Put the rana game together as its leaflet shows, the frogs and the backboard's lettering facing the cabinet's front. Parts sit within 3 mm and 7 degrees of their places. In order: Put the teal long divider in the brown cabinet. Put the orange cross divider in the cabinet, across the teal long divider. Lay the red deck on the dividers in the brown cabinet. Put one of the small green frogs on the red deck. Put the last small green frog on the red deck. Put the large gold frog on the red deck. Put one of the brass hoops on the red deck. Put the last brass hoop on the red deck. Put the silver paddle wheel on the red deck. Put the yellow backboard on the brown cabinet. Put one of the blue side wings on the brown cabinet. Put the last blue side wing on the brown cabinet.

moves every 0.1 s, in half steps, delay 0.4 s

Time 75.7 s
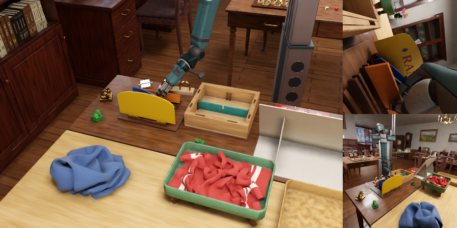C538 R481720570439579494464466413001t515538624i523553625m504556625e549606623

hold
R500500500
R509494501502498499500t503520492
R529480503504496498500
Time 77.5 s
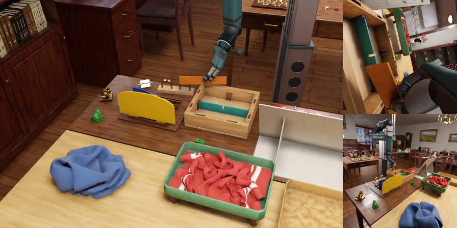C538 R534709579445583494489485402001t516538624i523553625m504556625e559579607

R622496524513466499500t504520492i497488494m500494498
R617498524513466499500
R600498518511470500500
R574498513508476499500
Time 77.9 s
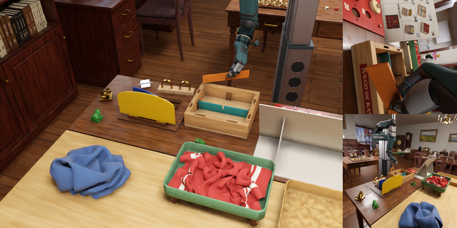C538 R559708584448585492508495400001t516538624i523553625m504556625e571576600

R547498509504486500500
R521500504502494499500
hold
hold
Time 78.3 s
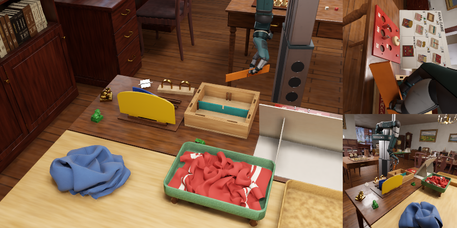C538 R582707588451586487531504405001t516539624i520554625m504555625e587575593

hold
B502500502
B508500507
B518500516
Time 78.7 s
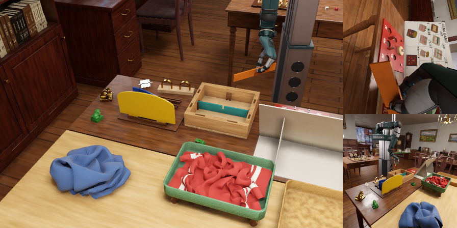C538 R588707590452586486537506407001t516539624i520554625m504555625e592575592

B527500522
R498500501 B536501527
B544501535
Rt502520492 B552501543
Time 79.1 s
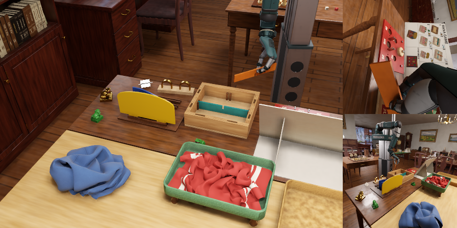C538 R589707589452586485539506408001t516539624i520554625m504555625e592575591

B558502549
R500500500500498500500 B563502557
B567503562
B571503566
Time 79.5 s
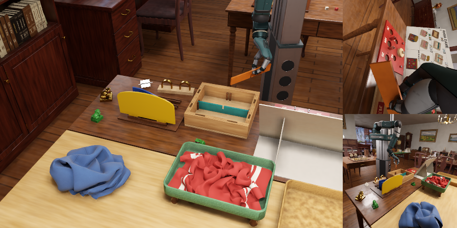C538 R582707586454586480549506413001t516539624i520554625m504555625e587575589

B572503569
B573504571
B573504572
B571504569
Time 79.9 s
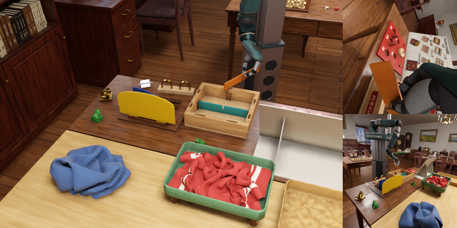C538 R571707581458586472564506423001t516539624i520554625m504555625e576575584

B567503565
B562503562
B557503557
B551502551
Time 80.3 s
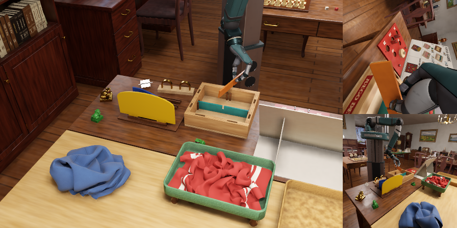C538 R560707572465586464578506438001t516539624i520554625m504555625e564575577

R500500500 B544502542
B535501534
B526501526
B517500517
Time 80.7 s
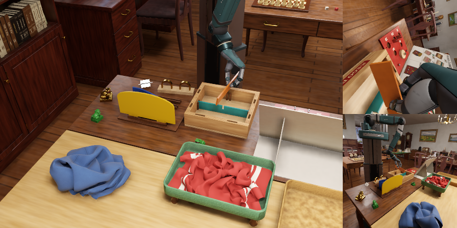C538 R553707563472586458588506452001t516539624i520554625m504555625e556575568

R500498500500502500500 B508500509
Rt501519492
hold
hold
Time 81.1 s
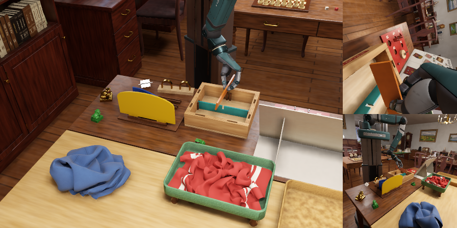C538 R550707558475586456591506460000t516539624i520554625m504555625e552575562

hold
hold
hold
R500514500
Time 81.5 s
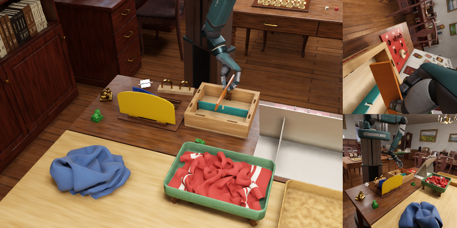C538 R549707557475586456591506460000t515539624i520554625m504555625e551575561

R497526499499502498500
R497522499
hold
hold
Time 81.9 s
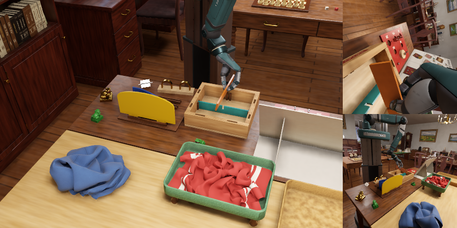C538 R550707557476586456592506460000t515539624i520554625m504555625e551575561

R500500500
hold
R499502498500494506500
R500504500503490512500
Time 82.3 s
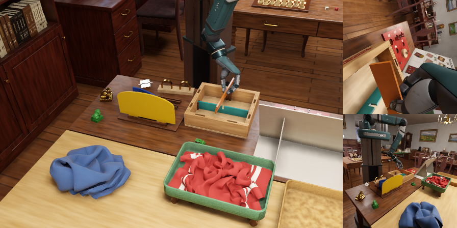C538 R549710557476587456591505459000t515539624i520554625m504555625e551579561

R503504501506488515500
R503502501505488513500
R500502500504492509500
hold
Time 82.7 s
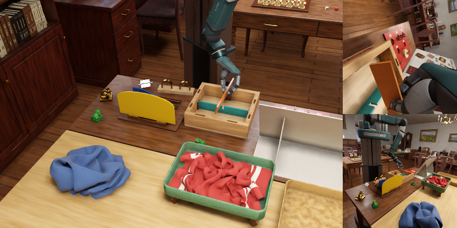C538 R549711557475586456592508462000t515539624i520554625m504555625e551579561

hold
hold
R501504502
R501508502
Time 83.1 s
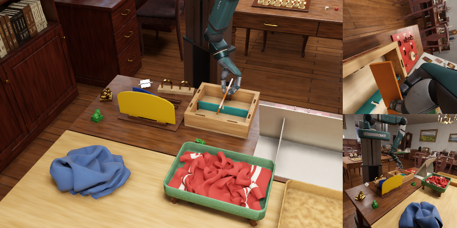C538 R549712557471585456593516468000t515539624i520554625m504555625e551576562

R501512502
R500512500
R499510498
R500508496
R498508494498500501500
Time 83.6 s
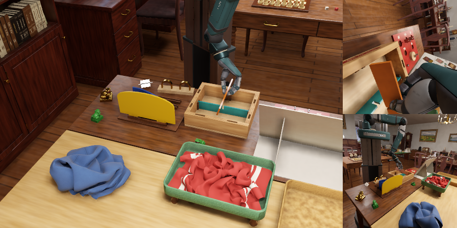C538 R549712557471585457593516468000t515539624i520554625m504555625e551577562

R496506495496500500500
R497506499494500496500
R498506501493500494500
R499508503493500494500
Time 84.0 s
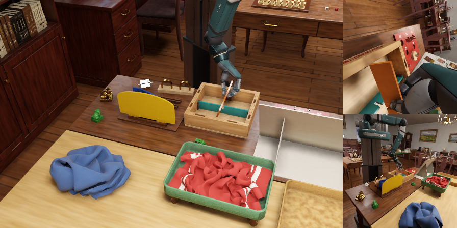C538 R549715557471585457593516468000t515539624i520554625m504555625e551579562

R497508503494500496500
R499504503495500498500
hold
hold
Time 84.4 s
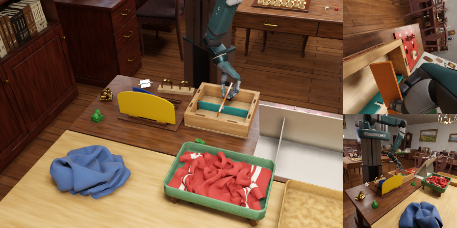C538 R549716556472584454594513468000t515539624i520554625m504555625e551582561

hold
R501502502
R499506503499500498500t500519493
R499508503497500499500
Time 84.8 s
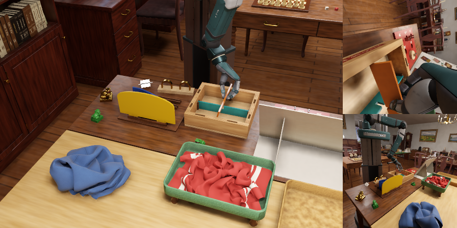C538 R549717556474583451594510467000t515539624i520554625m504555625e551585561

R500508500497500499500
R501508502
R501508502
R500510500
R500510500
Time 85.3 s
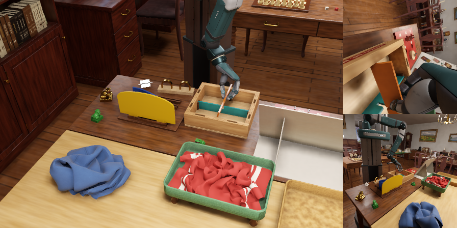C538 R549718557474583450594509467001t515539624i520554625m504555625e551587562

R498508501503500501500
R496504502
R496504502503502501500
R494506502
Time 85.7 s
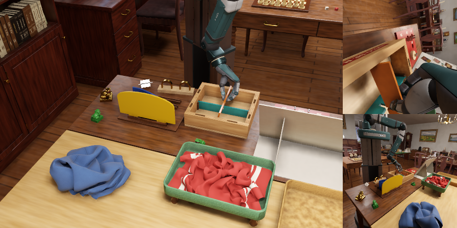C538 R549720557475583450594509467001t515539624i520554625m504555625e551589562

R494508502
R495508504
hold
hold
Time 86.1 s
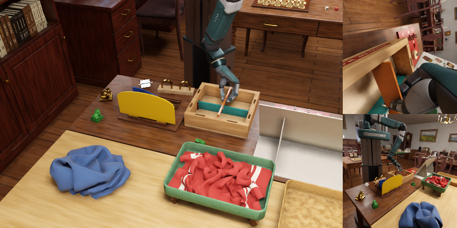C538 R548721557474583451594510467000t515539624i520554625m504555625e550590562

hold
hold
R496502502
R496506502
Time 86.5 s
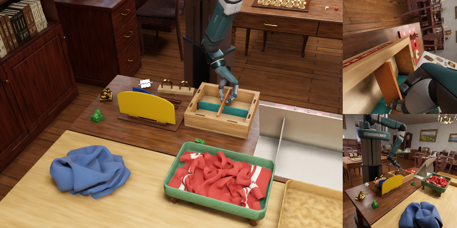C538 R548722557474583451594510466000t515539624i520555625m504555625e550591562

R496508502
R496510502
R498512501
R498512501
R498510501
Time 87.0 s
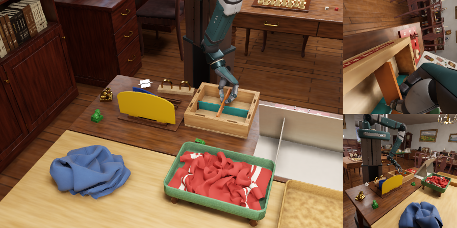C538 R548723557473583451594510466000t515540624i520555625m504555625e550592562

R499510498
R499510498
R497512499t501519492m500497499
R497498499
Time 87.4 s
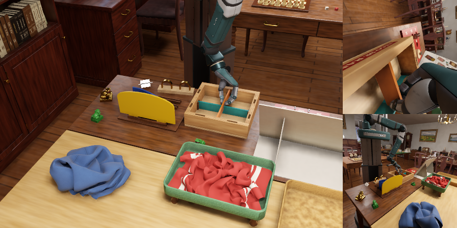C538 R548725557473583451594510466000t515539624i520555625m504555625e550594562

hold
hold
R500500500
hold
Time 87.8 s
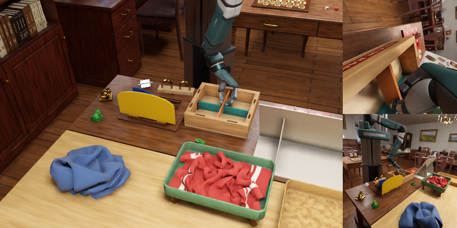C538 R548726557473583451594510466000t515539624i520554625m504554623e550595562

hold
R500502500
R500504500
R498506501t500519492m501498500
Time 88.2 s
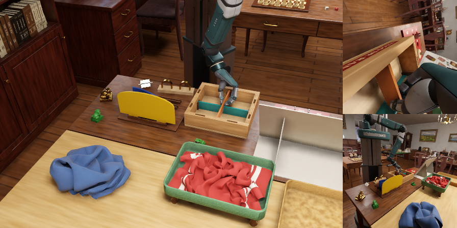C538 R548726557473583451594510466000t515539624i520555625m503554624e550594562

R497510499
R499512498
R500500500
hold
hold
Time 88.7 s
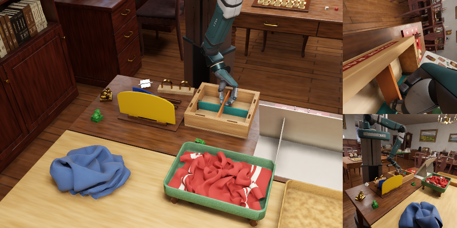C538 R548726557473583451594510466000t515539624i520554625m504554623e550595562

hold
hold
R499500498
Rt500514494i500490496m500499500
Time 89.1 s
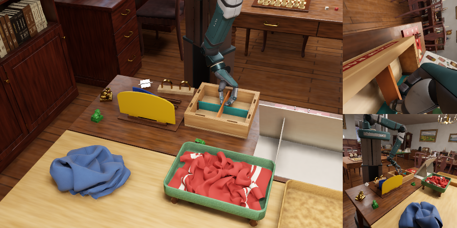C538 R548726557473583451594510466000t515539624i520554625m504554624e550594562

Rt500504499i500497499
R497500499t500499500i500501500m500501500
R497498499t500497500i500503500m500504500
R497496499t500495500i500505500m500506501
R500494500t500491500i500509500m500511501
R500488500t500493500m500512501
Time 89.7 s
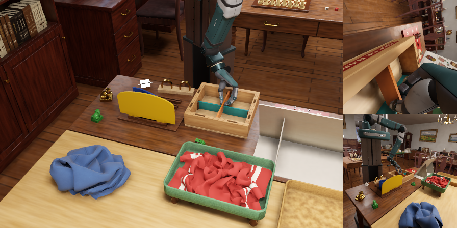C538 R548726557473583451594510466001t515538624i520555625m504554624e550594562

R500476500t500496500i500504500m500506501
R500462500i501501500m500500501
R502460499
R500466500
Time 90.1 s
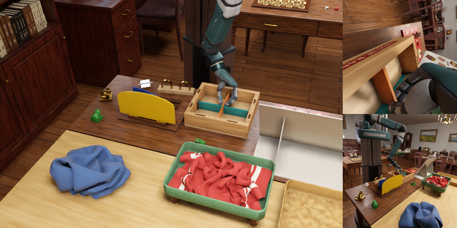C538 R547725557473583451594510466013t515533624i520561625m504560624e550594562

R500480500
hold
hold
R500498500t500499500i500501500m500501500
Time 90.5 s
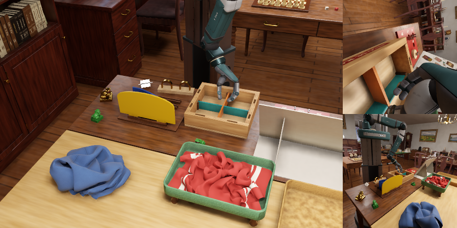C538 R548719557473583451594510466022t515529624i521565625m504566625e550587561

R500486500t500487500i500513500m500513500
R500474500t500475500i500525500m500520500
R499478498t500476500i500523500m500518500
Rm500515500
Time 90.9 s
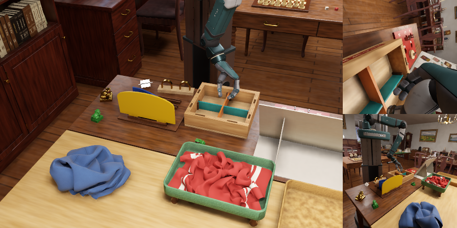C538 R548716557473583451594510466022t515528624i521565625m504565625e550585561

hold
R498500501
hold
B495500497
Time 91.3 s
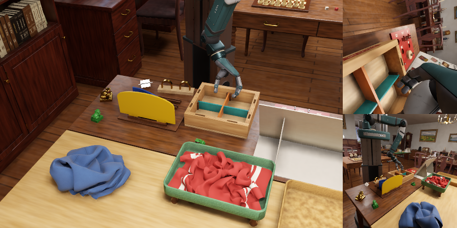C538 R548712557473583451594510466067t515505625i521589626m504585626e550581561

B485500491
B473500484
B462501478
B453501472
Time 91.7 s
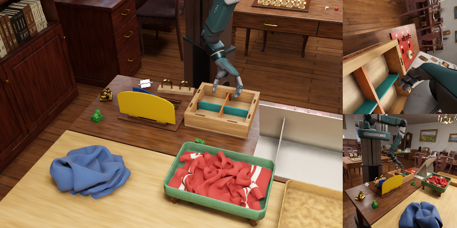C538 R548712557473583451594510466075t515501625i521591625m504592626e550581561

B445502468
B439502465
B433502462
B430503461
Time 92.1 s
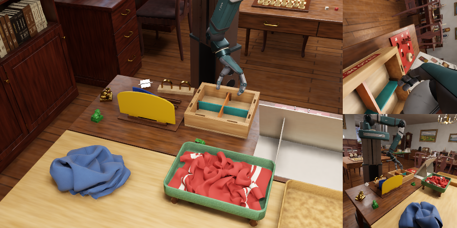C538 R553712563471583453592510462075t515501625i521591625m504592626e555581566

B429503459
B430503461
B432502463
B437502465
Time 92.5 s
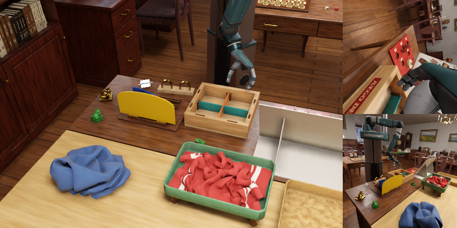C538 R566712574466583456587510453075t515501625i521591625m504592626e567581576

B443502468
B451502472
B460501478
B471501485
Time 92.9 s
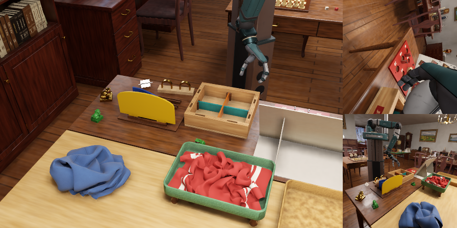C538 R582712585461583460582510443075t515501625i521591625m504592626e583581587

B482500491
B492500496
hold
hold
